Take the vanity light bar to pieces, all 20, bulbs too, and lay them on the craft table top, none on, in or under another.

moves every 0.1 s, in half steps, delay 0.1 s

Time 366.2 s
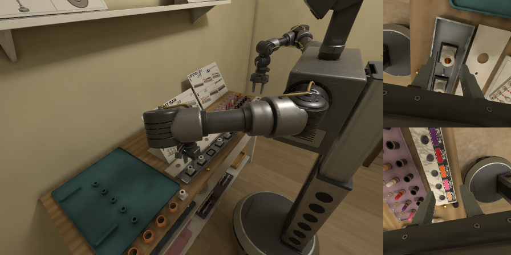C536 R608640535500600500579500439045e664554550 L487667397500600500424500565043e477569345

hold
hold
hold
L498504500
L498510500500500500503
L500516500
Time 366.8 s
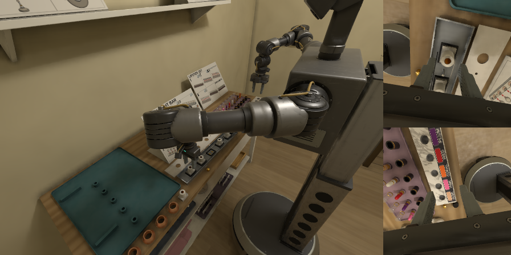C536 R608640535500600500579500439045e664555550 L487667397500600500424500565042e477569344

L500522500500500500496
L498526500
L498526502
L498522500
L500516500
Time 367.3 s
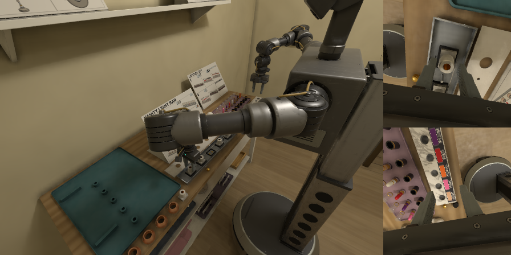C536 R608640535500600500579500439045e664555550 L487673397500600500424500565038e477573345

hold
hold
hold
L500500500500500500495
hold
L500500500500500500495
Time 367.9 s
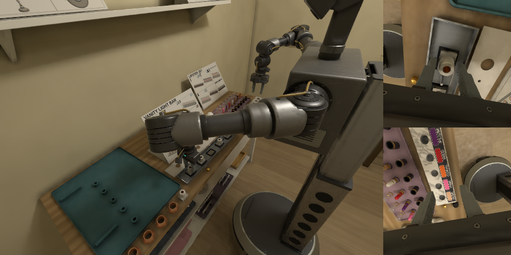C536 R608640535500600500579500439045e664555550 L487675397500600500424500565035e477574346

L500500500500500500495
hold
L500500500500500500495
hold
L500500500500500500495
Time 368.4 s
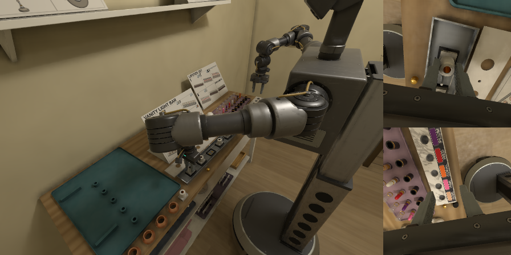C536 R608640535500600500579500439045e664555550 L487675397500600500424501565026e477574346

hold
L500500500500500500495
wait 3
L500498500
L500496500
L500492500
L500492500
L500492500
L500494500
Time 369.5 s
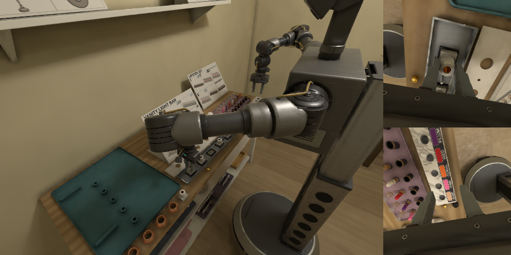C536 R608640535500600500579500439045e664555550 L487673397500600500424501565026e477574346

hold
L498498500
hold
hold
hold
L502494500
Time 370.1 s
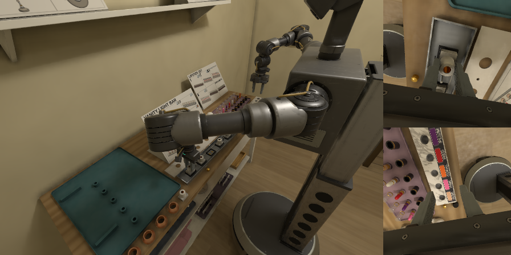C536 R608640535500600500579500439045e664555550 L487673397500600500424501565026e477573346

L502488500
L502480498
L502474494
L501476480
L502484466500498500500
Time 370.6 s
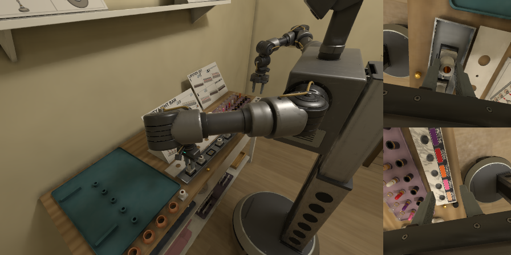C536 R608640535500600500579500439045e664555550 L487668396500600500424500565026e477571344

L504492448
L504496440500498500500
L506498436500498500500
L510500439
L508506446500498500500
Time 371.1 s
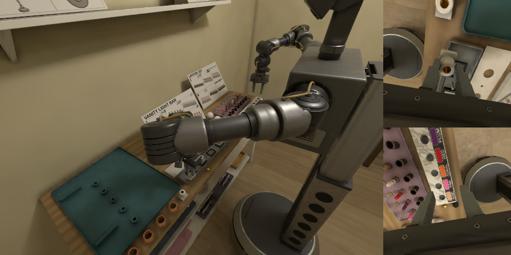C536 R608640535500600500579500439045e664555550 L488667383500600500423500564026e479570332

L505510456500498500500
L504516472e505500480
L501522486
L498524498
L498524500
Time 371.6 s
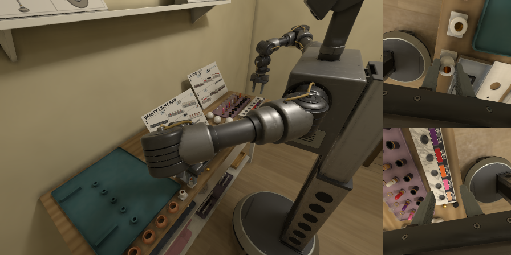C536 R608640535500600500579500439045e664555550 L489671375500600500422500563026e481571323

L502522502
L504520500
L502516500
L500512500
L500508500
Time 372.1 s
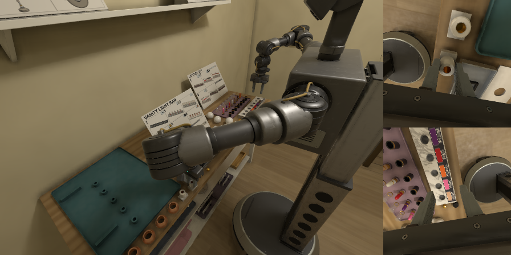C536 R608640535500600500579500439045e664555550 L489676375500600500422500563026e481574324

hold
L500502498
hold
hold
L500502498500500500515
